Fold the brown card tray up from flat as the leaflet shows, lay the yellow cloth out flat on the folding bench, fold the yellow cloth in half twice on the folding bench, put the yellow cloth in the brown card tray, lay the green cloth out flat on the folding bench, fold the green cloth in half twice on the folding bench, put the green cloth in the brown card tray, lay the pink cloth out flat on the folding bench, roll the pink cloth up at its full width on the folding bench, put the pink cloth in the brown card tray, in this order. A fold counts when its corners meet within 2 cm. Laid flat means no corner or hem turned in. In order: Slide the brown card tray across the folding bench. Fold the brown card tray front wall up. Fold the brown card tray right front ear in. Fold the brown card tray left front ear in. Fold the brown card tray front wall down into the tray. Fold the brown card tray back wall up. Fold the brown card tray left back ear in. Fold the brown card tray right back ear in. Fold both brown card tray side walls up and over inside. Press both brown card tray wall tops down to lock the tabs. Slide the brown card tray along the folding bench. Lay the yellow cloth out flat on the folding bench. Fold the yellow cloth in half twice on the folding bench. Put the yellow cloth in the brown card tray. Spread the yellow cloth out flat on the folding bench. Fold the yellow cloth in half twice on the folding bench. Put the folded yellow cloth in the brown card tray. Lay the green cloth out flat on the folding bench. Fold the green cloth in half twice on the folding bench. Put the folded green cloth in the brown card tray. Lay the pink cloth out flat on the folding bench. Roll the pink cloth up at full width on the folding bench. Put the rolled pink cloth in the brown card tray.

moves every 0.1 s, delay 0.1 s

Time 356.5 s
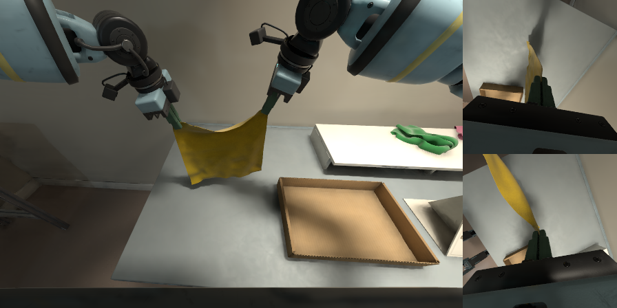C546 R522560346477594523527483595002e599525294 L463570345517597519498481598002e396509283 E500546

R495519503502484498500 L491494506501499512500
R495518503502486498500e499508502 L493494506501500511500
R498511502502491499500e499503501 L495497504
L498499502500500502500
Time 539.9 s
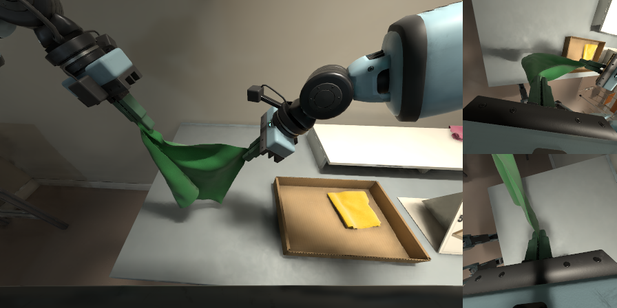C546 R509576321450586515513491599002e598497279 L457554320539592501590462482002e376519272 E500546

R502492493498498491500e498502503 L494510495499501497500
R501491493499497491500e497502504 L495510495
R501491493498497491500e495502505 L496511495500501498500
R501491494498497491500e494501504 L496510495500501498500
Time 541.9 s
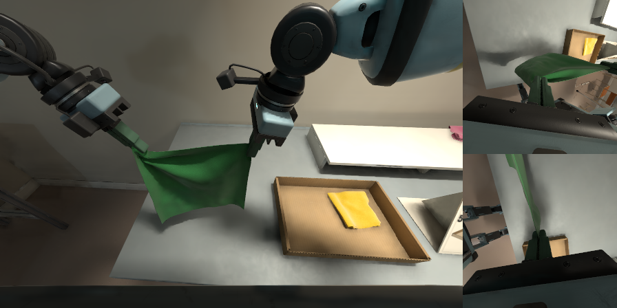C546 R511567315479598505501495600002e592498283 L452564315547588500586454479002e369527265 E500546

hold
hold
hold
hold
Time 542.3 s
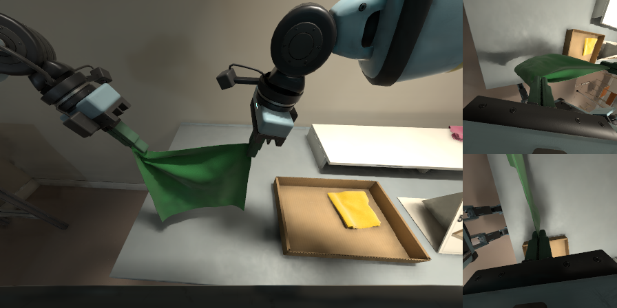C546 R511567315479598505501495600002e592498283 L452564315547588500586454479002e369527265 E500546

hold
hold
hold
hold
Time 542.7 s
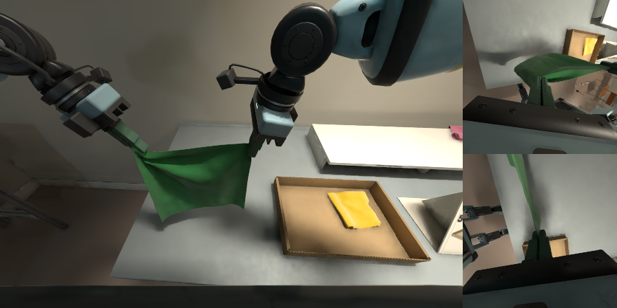C546 R511567315479598505501495600002e592498283 L452564315547588500586454479002e369527265 E500546

hold
hold
hold
hold
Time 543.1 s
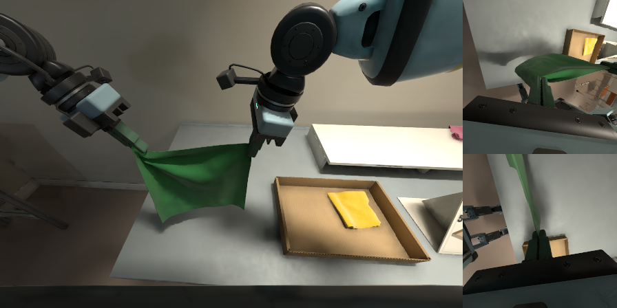C546 R511567315479598505501495600002e592498283 L452564315547588500586454479002e369527265 E500546

hold
hold
hold
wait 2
R500503490 L500503491
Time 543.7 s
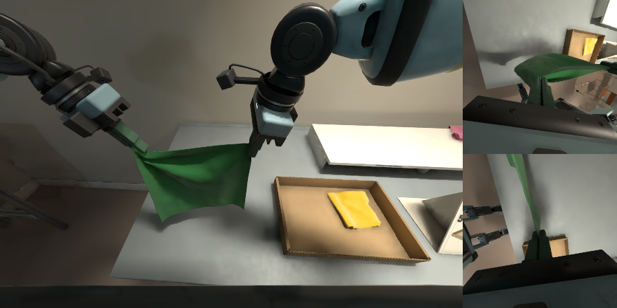C546 R511567315479598505501495600002e592498283 L452564315547588500586454479002e369527265 E500546

R501506481499500499500 L500506482
R501506478 L500507478
R500506479499500499500 L500507478
R500507479498500499500 L499508479
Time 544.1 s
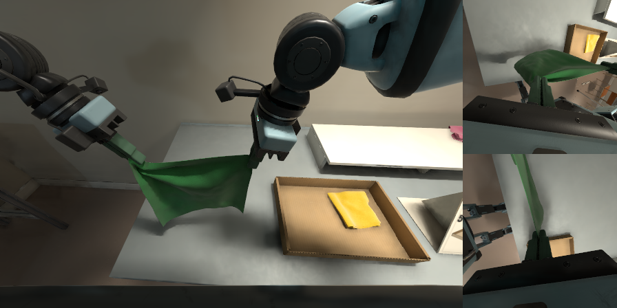C546 R511569307480598504501496600002e593497282 L452567307547589500587454479002e366529262 E500546

R501507479498500499500 L499509479
R501506478e504504501 L499508478
R501505478499500499500 L499506478
R500506479498500499500 L499506479
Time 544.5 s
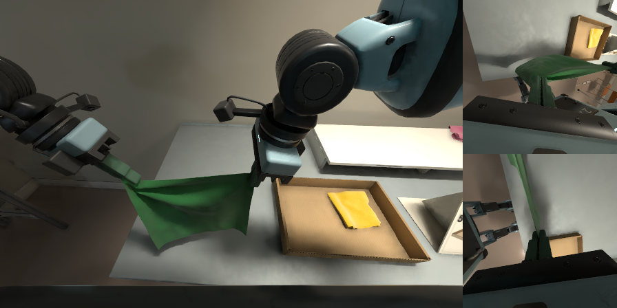C546 R511572298481598502501498600002e594497282 L452571298547588500586454479002e363531256 E500546

R499507481498499499500 L499508482
R500512490 L499514491
R501517501 L500519500
R501520506e496506506 L500520505e500503501
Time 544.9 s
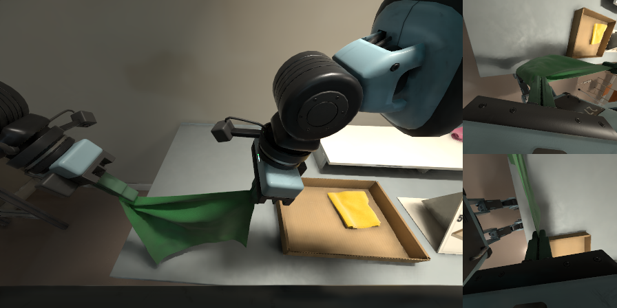C546 R511577292483598500500500600002e594498283 L452576292547588500586454479002e360534252 E500546

R500520507 L500518508
R499517510499500500500 L500516512
R499515515 L500515516
R500515518499500500500 L500514519
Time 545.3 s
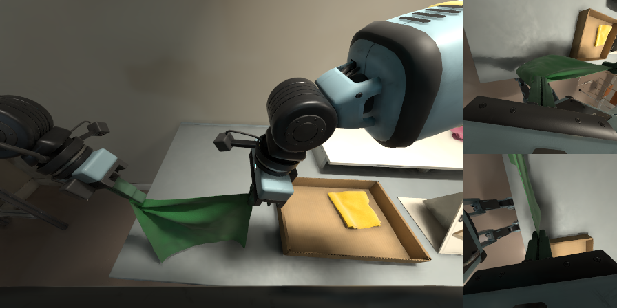C546 R511584296483598499500501600002e592501286 L452583296547588499586454479002e361535254 E500546

R500514518498500500500 L500514519
R500513518498500500500 L499514519
R500513518e496511508 L500513519
R500513519499500500500e495509507 L500513519
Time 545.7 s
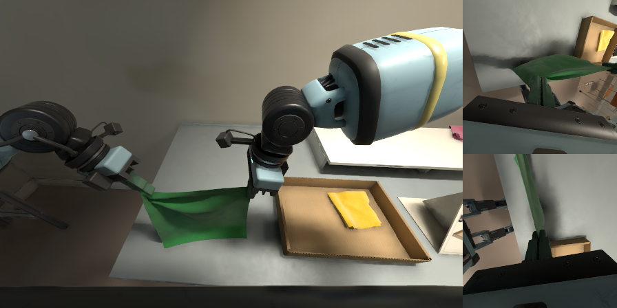C546 R511591304483598496500504600002e591507290 L452589304547588499586454479002e363537259 E500546

R500514520498500500500 L500514519
R500517520 L500516519
R500516521499500500500 L500515519
R500517520 L500517519
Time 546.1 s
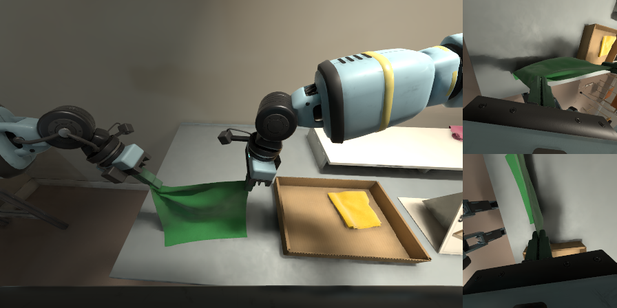C546 R511597313483598494500506600002e589513294 L452596313547588499586454479002e366538264 E500546

R500517520499500500500 L501518520e509502513
R501517521499500500500 L501518521
R501518521499500501500 L501517521
R501519520 L500519520
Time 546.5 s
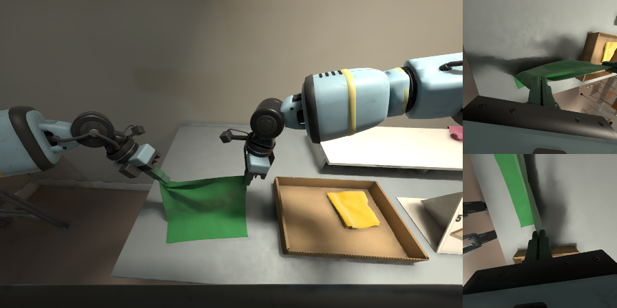C546 R511606323483598492500508600002e586521298 L452605323547588499586454479002e370541271 E500546

R500516520499500500500 L500516520
R500516520e490514507 L500516519
R500517520499500500500e490514506 L500518519e509507512
R500516520499500500500 L499519518500498500500e510505512
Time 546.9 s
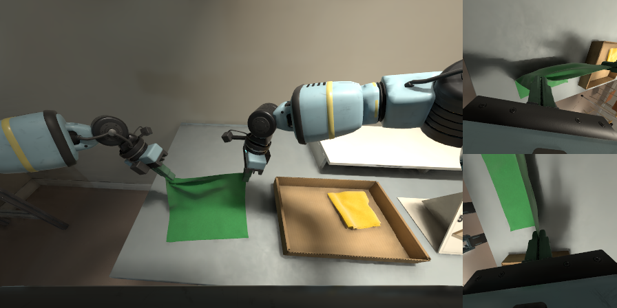C546 R511613331483598490499510599002e583528300 L452612331547588499586454479002e374544276 E500546

R499514520499500500500 L499516519500497500500
R499518518 L499520518498497500500
R499516519499500500500 L500518521499497500500
R500518519 L500519520498497500500
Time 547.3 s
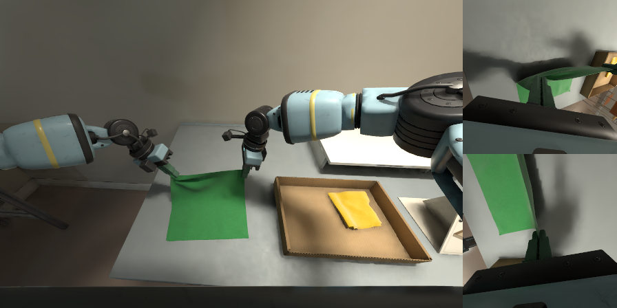C546 R511620339483598488499512599002e578535303 L452619339547588500587454483002e379547281 E500546

R500519519 L500519520498497500500
R501518520500500500500e484518502 L500519520499497500500
R501517520499500500500e482518501 L500518519499497500500
R500516517e484517501 L500516517499497500500
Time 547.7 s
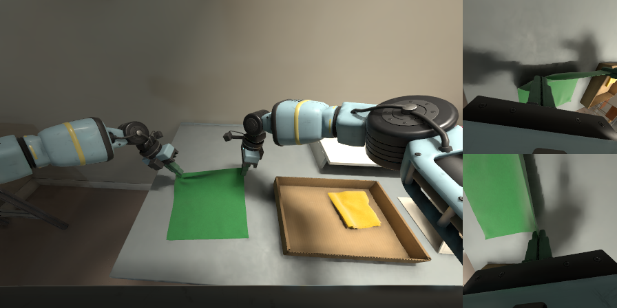C546 R511628348483598486499514599002e572545305 L452629348547588499588453488002e386553287 E500546

R500516512e488516501 L500515513499497500500
R500511511e489512500 L500511512500498500500
R500509511e487512499 L500511511500498500500
R500511511 L500513510499498500500
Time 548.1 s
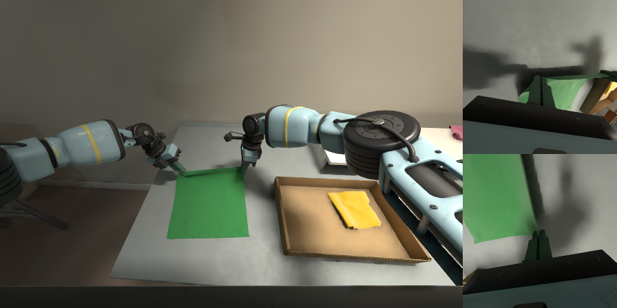C546 R511634354483597486499514599002e566552305 L452634354547588500588453492002e392558291 E500546

R501513512 L500513512499498500500
R501513512 L500513511499498500500
R500511511 L499511510499498500500
R500507506 L499507506
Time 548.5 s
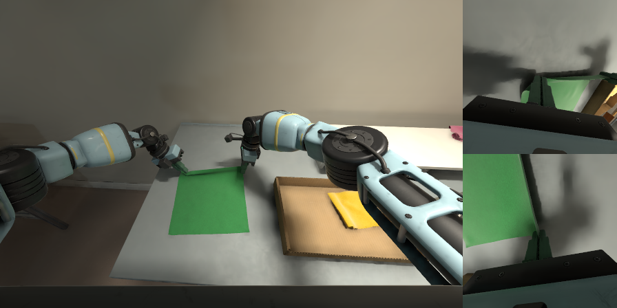C546 R511640359483597486499515599002e558559304 L452640359547588499588453495002e398562293 E500546

L500502502500499501500
hold
hold
hold
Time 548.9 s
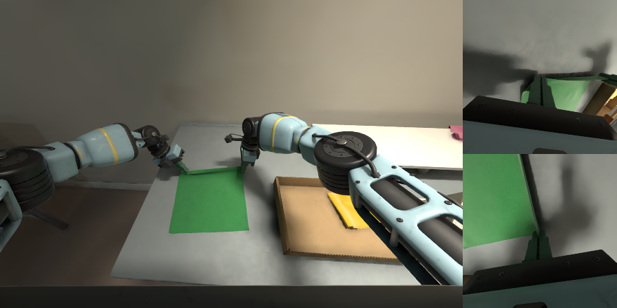C546 R512641360483597486499514599002e555562303 L452641360547588500588453496002e400563294 E500546

hold
R500499501502500500507 L499500500500500500515
R500499502503500500514 L498500501500500500514
R500499502503500500500 L498499501
R499500502503500500508 L499499500500500500508
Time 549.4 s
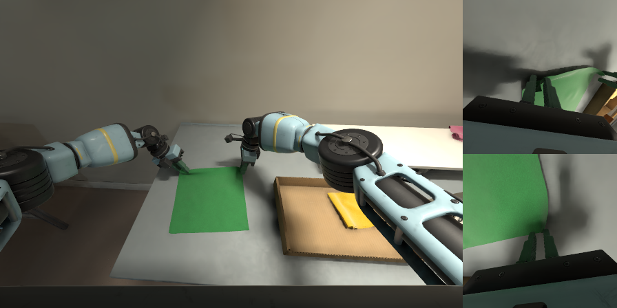C546 R512641361483598489499511599016e557560304 L451641360547588500588453496016e399564294 E500546

R500500502503500500500 L499498500
R500499502503500500507 L499498501500500500515
R500496503503500500500 L496495502499498502500
R501493504503501499507 L493492502498496504522
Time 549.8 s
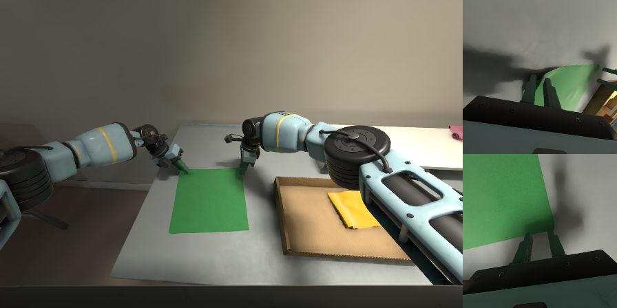C546 R511640361483598493499507600031e559559304 L451640361546589500589454497016e399563294 E500546

R501491504503501498500 L492491501498495504500
R500491503503500498507 L492492500498495504513
R500491504503500499500 L492491501498496505500
R501492504502500499500 L492491501498495505500
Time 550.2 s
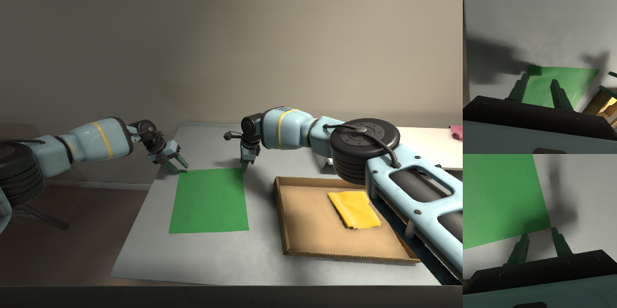C546 R512636363485599498500502600045e561555305 L447636361540591500591460505045e398559294 E500546

R501494502501500499500 L495494501497490504500
R499496500501500498504 L499497501497486503503
R500497499 L500497501497485503500
R500497499500500499500 L500497501497485504500
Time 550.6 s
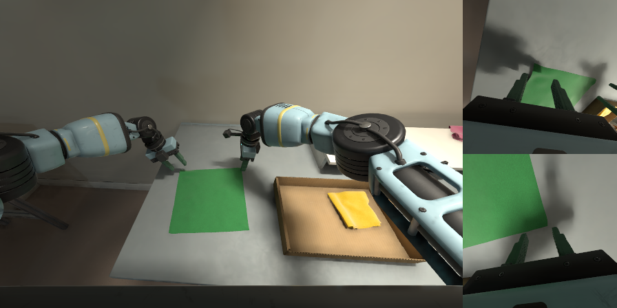C546 R512634364487599500500500600049e561553305 L446634362535594502591466522048e397556294 E500546

R501497500500500498500e495495500 L500497500497484504500e502488502
R499497499500500498504e494495500 L500497500497484503504e502488502
R499497500500500499500e497496500 L499497501497484503500
R500498499500500499500 L499498500497485503500
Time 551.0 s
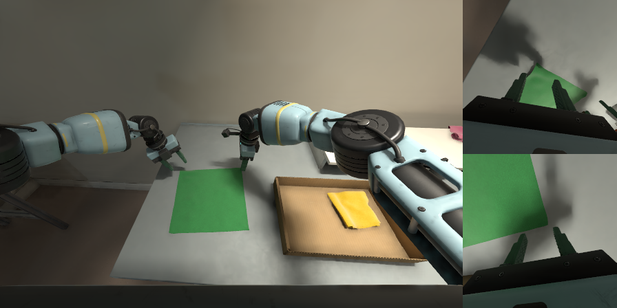C546 R512633364490599500500500600053e560551305 L445633362528596506583473548052e398550295 E500546

R500497500500500498500 L500497500497485503500
R500496499500500498504 L501496501497484503504
R500497498 L500498500497484504500
R501497499500500499500 L500497500497485504500
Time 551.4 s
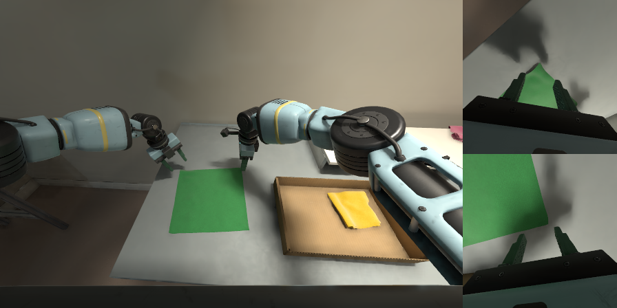C546 R512631363492600500500500600057e559550305 L445632362522597507572479566056e399548296 E500546

R500497499500500498500 L500497500497485503500
R499497499500500498503 L500497500497484503504
R500497499 L499497500497484504500
R501497499500500499500 L499498500497485504500
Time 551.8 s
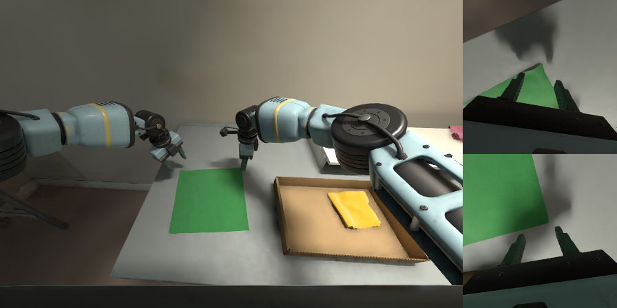C546 R512630363494600500500500600060e559548305 L445630362515599507555485582060e401545297 E500546

R501497500500500498500 L500497500497485503500
R500497500499500498504 L500497499497484503504e509492504
R500497499 L499497499497484503500
R501498499500500499500 L500497500497485504500
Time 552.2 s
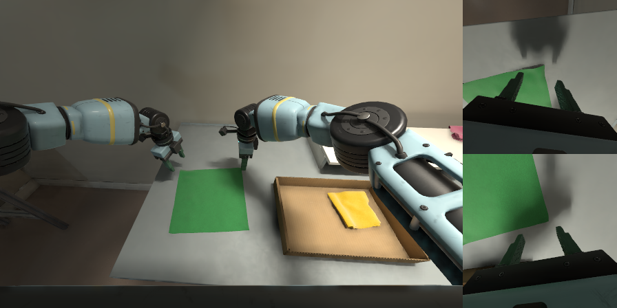C546 R512629363496600500500500600064e558548305 L445629362509599505534492594064e405542298 E500546

R501497499500500498500 L500497500497485504500
R500496499500500498504 L500497499497484503504
R500496500 L500497499497484503500
R500497499500500498500 L500497500497486503500e505504502
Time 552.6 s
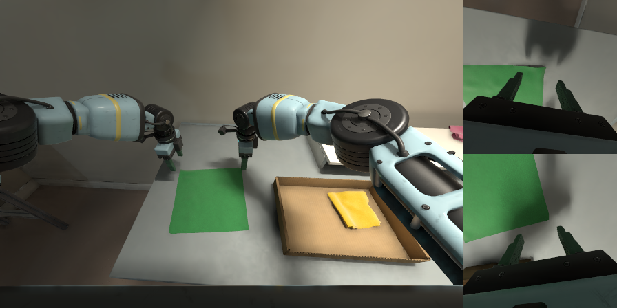C546 R512627362499600500500500600068e558546305 L445628362503600502511498599068e408540300 E500546

L500498500498491502500e502505501
Le500502500
hold
hold
hold
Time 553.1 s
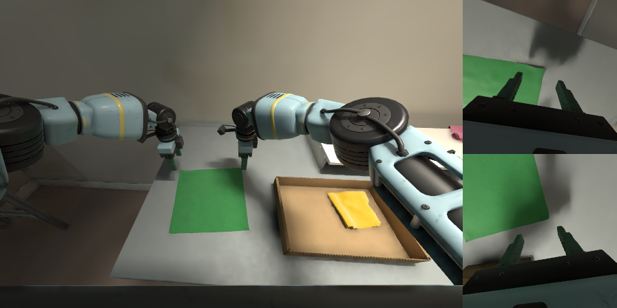C546 R512627362500600500500500600068e557546305 L445627362500600500500500600068e410541300 E500546

R496508500500499500500 L503509498500499500503
R493518499500498500503 L506518496500498500500
R492522498500497500500 L506522495500498500495
R493520499500497500496 L506520496500497500500
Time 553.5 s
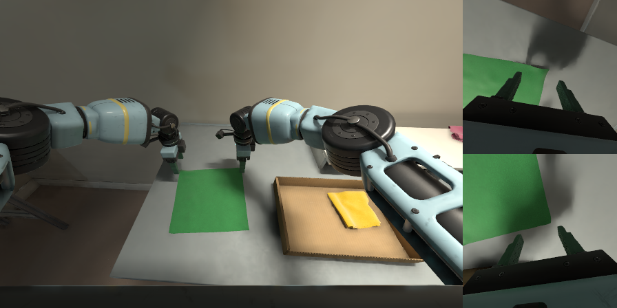C546 R510632362500600499498501600071e555549305 L446632361500600500498500600071e411543301 E500546

R492520498500497500500 L506520495500497500500
R492519498501498500500 L505521495500498500500
R495515500 L503516498500499500500
R499511500500499500500 L501510499
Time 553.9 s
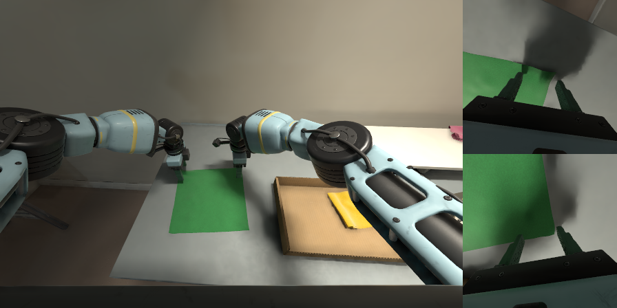C546 R507640361500600500494500600066e550556303 L449641359500600500495500600066e413548301 E500546

R500508500 L500508500
R500508499 L500508500
R500508500 L500508500
R500508500500500500495 L500507500500500500495
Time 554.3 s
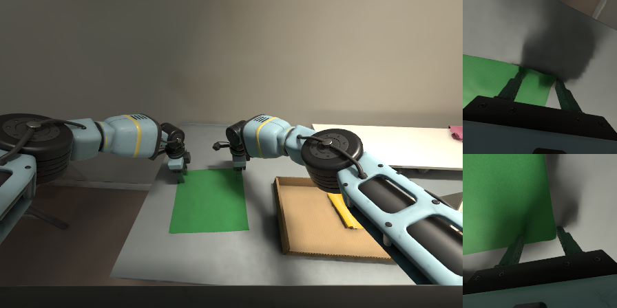C546 R507644361500600500494500600066e548560303 L449645359500600500494500600066e414551302 E500546

R500505499 L501504499
R501502498500500500495 L501504498500500500490
R501502497 L500504498
R501502498500501500494 L500504497501500500494
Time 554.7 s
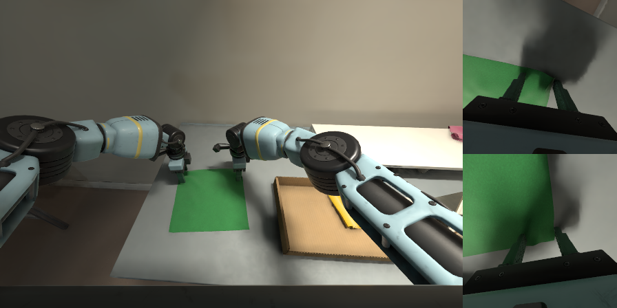C546 R507646361500600500494500600056e548561303 L449646358500600499494501600057e414552302 E500546

R500502497 L500504496
R500502497500500500495 L499504497500500500495
R501502497 L499504497500500500500
R501502497500500500495 L500504497501500500495
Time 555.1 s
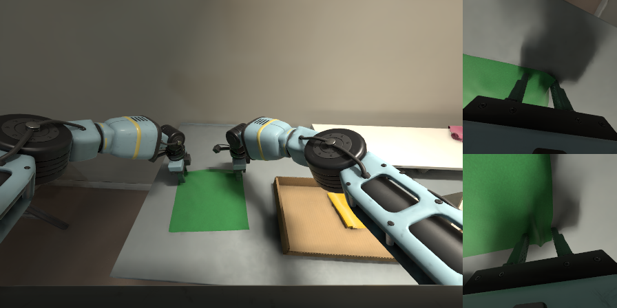C546 R507645359500600500494500600045e550560303 L449645357500600499494501600045e413551302 E500546

R500502497 L500504496
R500502497500500500495 L500504497500500500495
R500502497 L499504497
R500502498500500500495 L499504497500500500495
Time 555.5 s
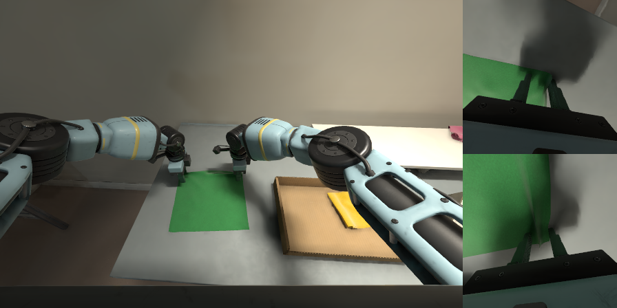C546 R507645358500600500494500600035e552559304 L449645356500600500494500600035e413550302 E500546

R501502498 L499504496
R501502497500500500495 L499504496500500500495
R500502497 L500504496
R500502498500500500495 L500504496500500500495
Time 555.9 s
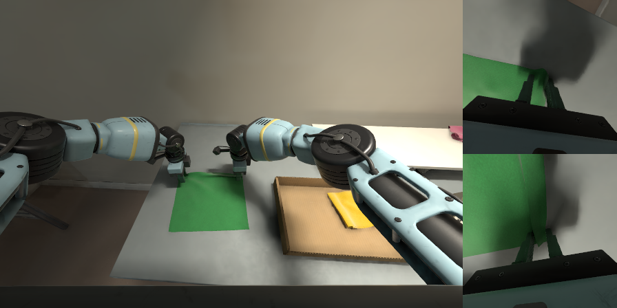C546 R507645357500600500494500600025e553558304 L449645355500600500494500600025e412550301 E500546

R500502498 L500504496e495504498
R501502498500500500495 L500504497500500500495e494506498
R501502497 L499504496
R501502497500500500495 L499504496500500500495
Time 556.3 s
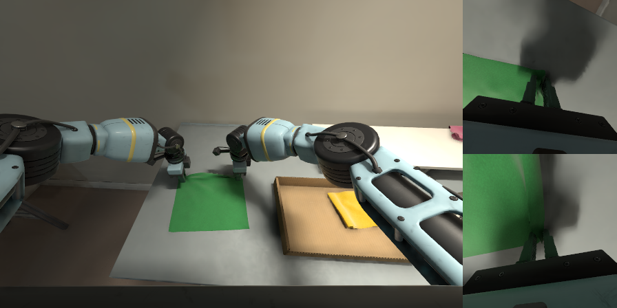C546 R507645356500600500494500600015e554557304 L449645353500600500494500600014e410550301 E500546

R501502497 L500505496
R501502497499500500497 L500505497500500500497
R501502497 L500505496
R501502497500500499495 L499504496
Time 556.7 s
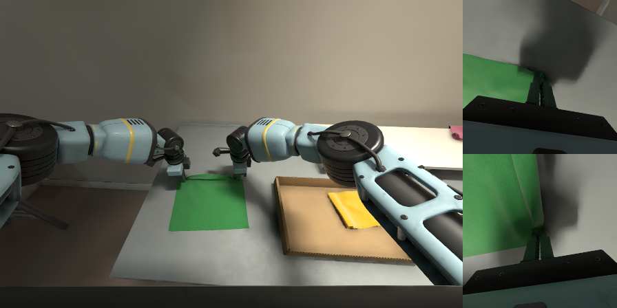C546 R507645354499600500494500600005e555556304 L449645352500600500494500600004e409550300 E500546

R501502497 L499504496
R501502497 L499504496
hold
hold
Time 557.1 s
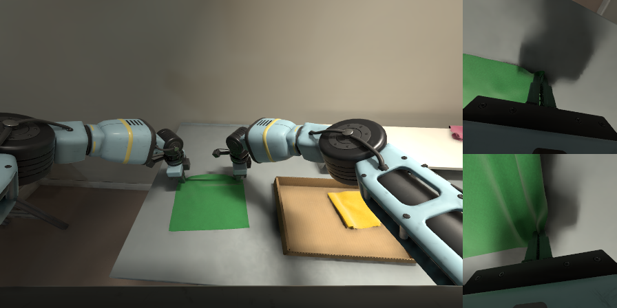C546 R507645353500600500494500600002e556555304 L450645351500600500494500600004e408549300 E500546

R501502499
Re499497500
R501497498 L499499498
R501492497 L498494496
R502487498 L499489497500500500495
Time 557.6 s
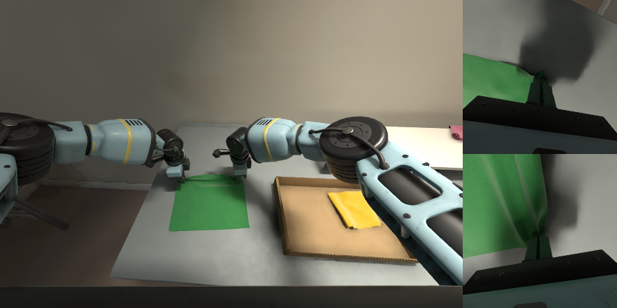C546 R507645352500600500494500600002e556554304 L449645350500600500494500600003e408549300 E500546

R501487498 L500487498
R500487498 L501487497
R500488497 L500487497
R499488498 L500488497
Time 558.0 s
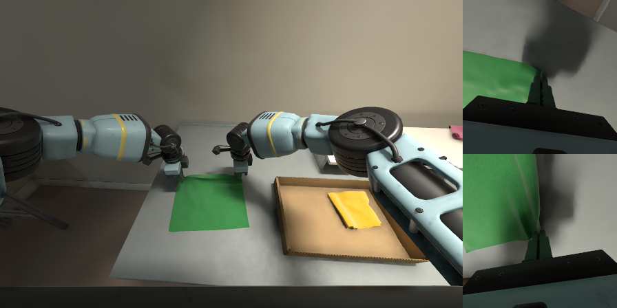C546 R508639352500600500494500600002e559549305 L449639349500600500494500600003e406545299 E500546

R499489498 L500488498
R500494499
R501498500 L500498500
hold
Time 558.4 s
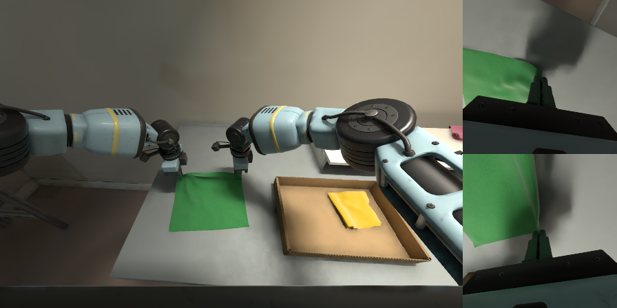C546 R508634351500600500494500600002e560546305 L449635348500600500494500600003e404542298 E500546

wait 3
R500501500
hold
R500501500
hold
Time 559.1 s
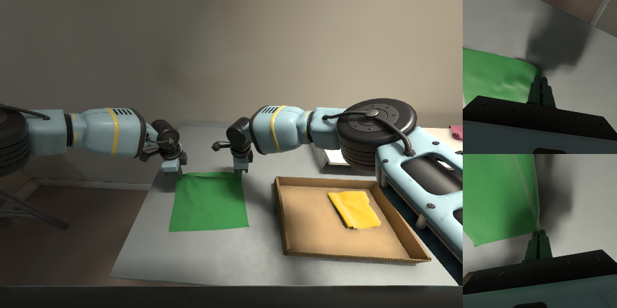C546 R508634351500600500494500600002e560546305 L449635348500600500494500600003e404542298 E500546

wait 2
R501495495502500500500e505488500 L500494493502500500500
R501489489505500500500e510478499 L500488487505500500500
R501485487506500500500e512477498 L500486485506500500500e482492490
R501487486505500500500e510479498 L501487485505500500500
